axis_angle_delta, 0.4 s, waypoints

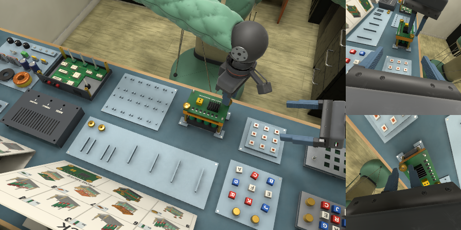R 693 211 109, 0 0 -100, 94 -33 0, 26. L 728 373 136, 0 -91 -41, -100 0 0, 96. Base. Camera 1134 222 698, -47 -21 -86, -38 93 -1

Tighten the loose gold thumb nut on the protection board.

right position: 0.0 0.1 -1.3; rotation: 0.00 0.01 1.00 11.4
left position: 0.0 0.0 0.0; rotation: 0.98 0.20 0.00 0.5
base: 0.0 0.0 0.1
